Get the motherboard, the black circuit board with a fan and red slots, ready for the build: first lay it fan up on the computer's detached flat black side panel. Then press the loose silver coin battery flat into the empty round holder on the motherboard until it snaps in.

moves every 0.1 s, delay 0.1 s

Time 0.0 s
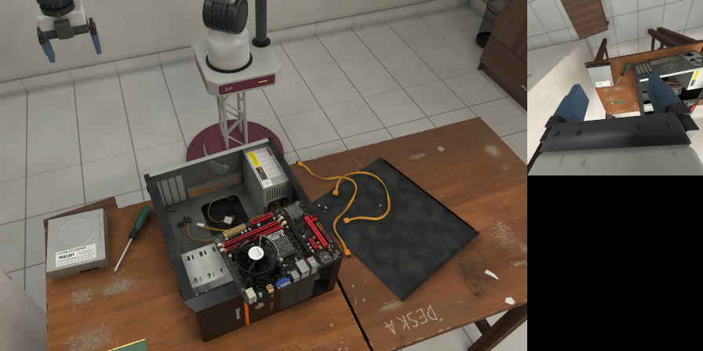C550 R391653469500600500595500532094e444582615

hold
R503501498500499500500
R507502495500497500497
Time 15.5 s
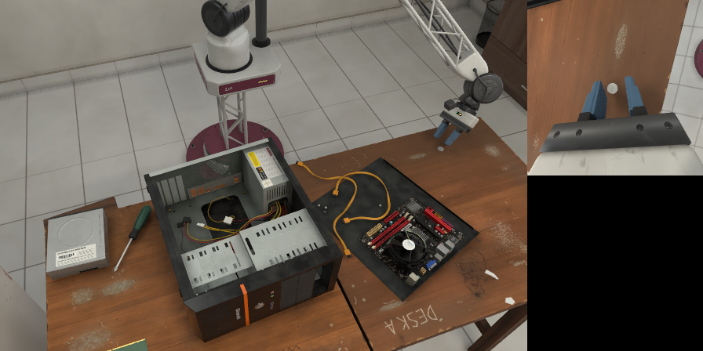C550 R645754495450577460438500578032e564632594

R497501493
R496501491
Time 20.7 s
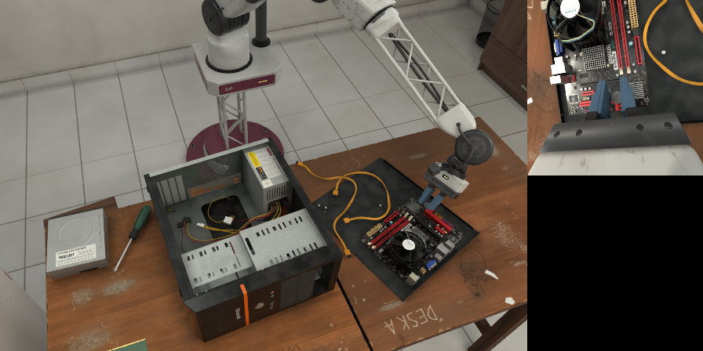C550 R613748424450577460438500578018e549649558

R499507497
hold
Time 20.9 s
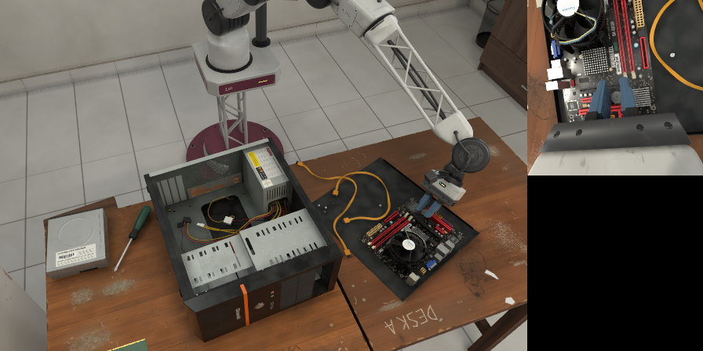C550 R612751422450577460438500578018e549652556

hold
R500501500
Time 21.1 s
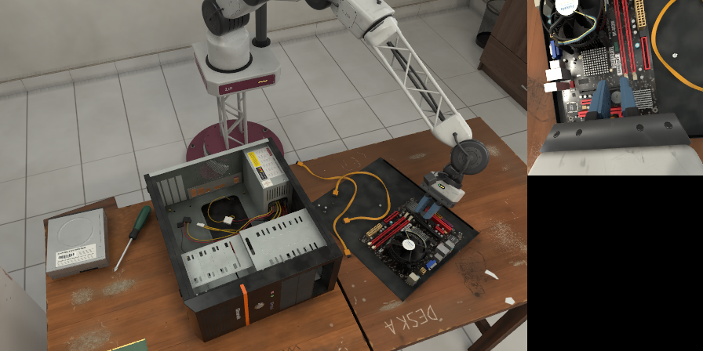C550 R612752421450577460438500578018e549652556

hold
R500500500
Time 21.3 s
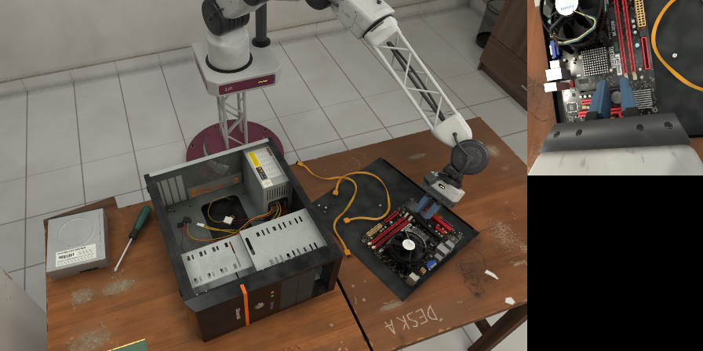C550 R612752421450577460438500578018e549652556

hold
hold
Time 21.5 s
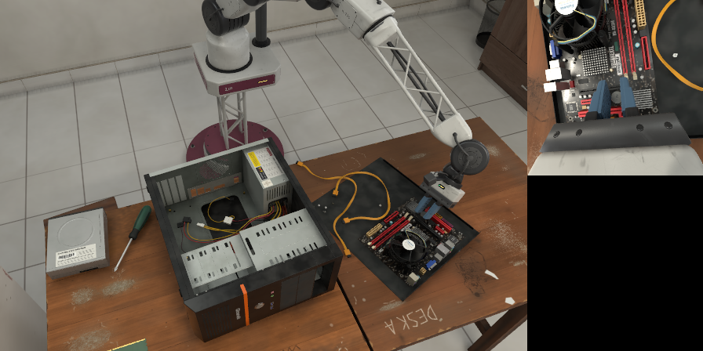C550 R612752421450577460438500578018e549652556

hold
R500504501
R500507502
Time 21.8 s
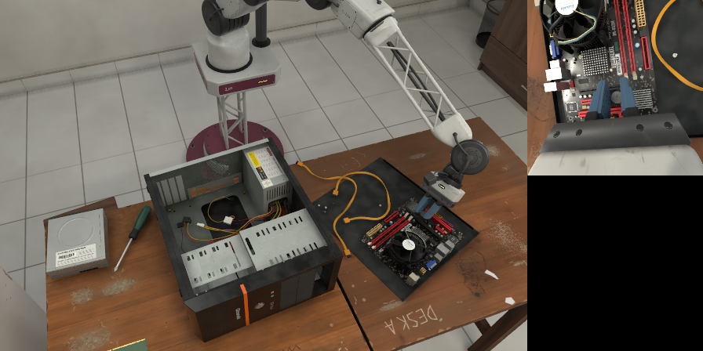C550 R612752421450577460438500578018e549652556

R500508502
R500507501
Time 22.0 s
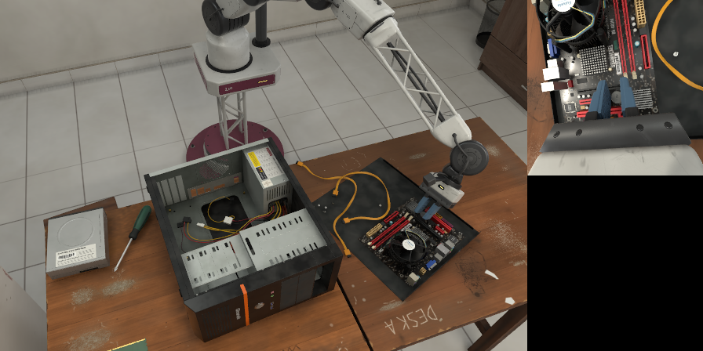C550 R612753422450577460438500578018e550652556

R500507500
R500506500500500500515
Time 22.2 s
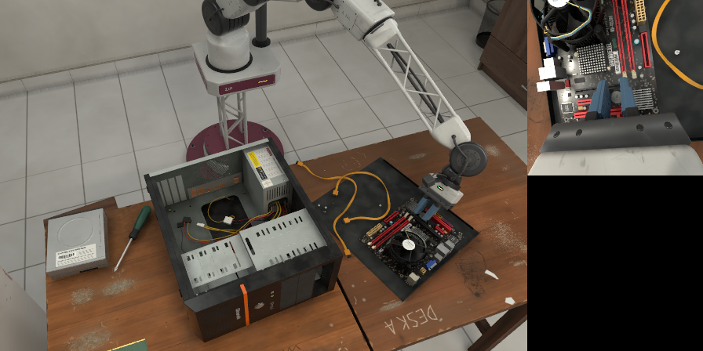C550 R612755422450577460438500578018e550653556

R500503500500500500504
hold
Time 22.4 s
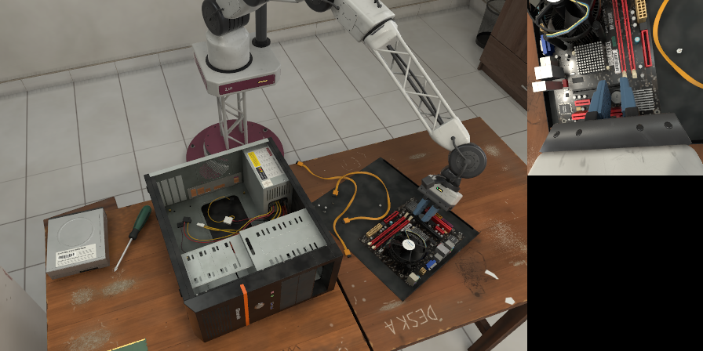C550 R612756422450577460438500578018e550654555

hold
hold
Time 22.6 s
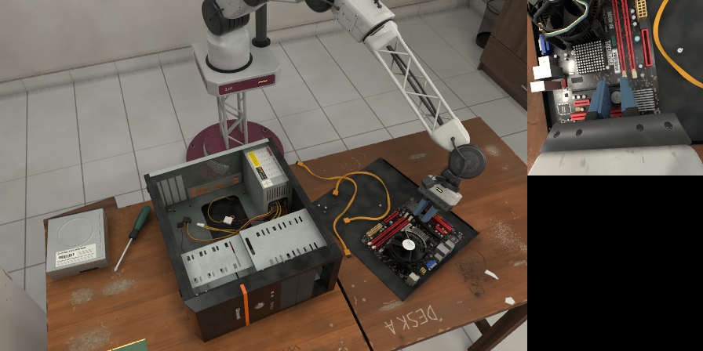C550 R612756422450577460438500578018e550654555

hold
hold
R500498500
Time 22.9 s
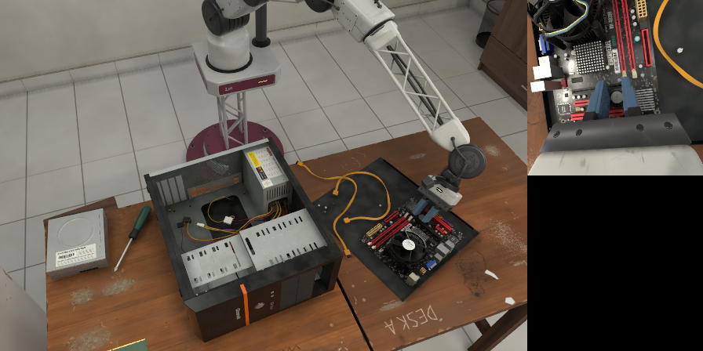C550 R612756422450577460438500578022e550654555

R500495500
hold
